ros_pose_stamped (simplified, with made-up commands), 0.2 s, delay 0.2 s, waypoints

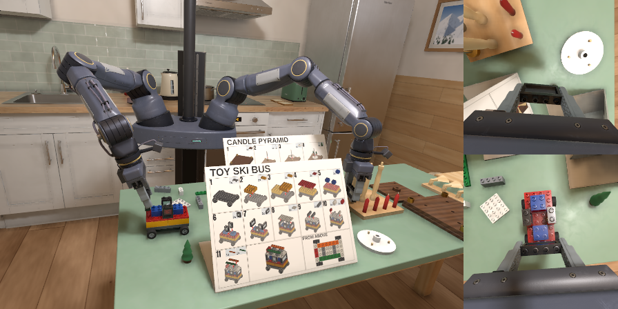R 569 -47 877, -9 32 -94, 97 25 0, 63. L 482 618 883, 0 0 -100, 100 -5 0, 63. Base. Camera 1308 158 1298, -94 5 -34, 3 100 6
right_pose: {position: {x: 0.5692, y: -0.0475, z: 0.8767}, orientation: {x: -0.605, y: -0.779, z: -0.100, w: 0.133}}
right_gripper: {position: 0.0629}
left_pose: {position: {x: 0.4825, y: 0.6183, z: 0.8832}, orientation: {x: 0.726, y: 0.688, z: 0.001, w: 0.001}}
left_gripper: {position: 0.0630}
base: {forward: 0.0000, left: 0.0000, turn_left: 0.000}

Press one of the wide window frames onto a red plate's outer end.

right_pose: {position: {x: 0.5665, y: -0.0477, z: 0.8550}, orientation: {x: -0.606, y: -0.779, z: -0.098, w: 0.130}}
right_gripper: {position: 0.0532}
left_pose: {position: {x: 0.4852, y: 0.5906, z: 0.9938}, orientation: {x: 0.726, y: 0.688, z: 0.003, w: 0.001}}
left_gripper: {position: 0.0533}
base: {forward: -0.0001, left: -0.0001, turn_left: -0.001}
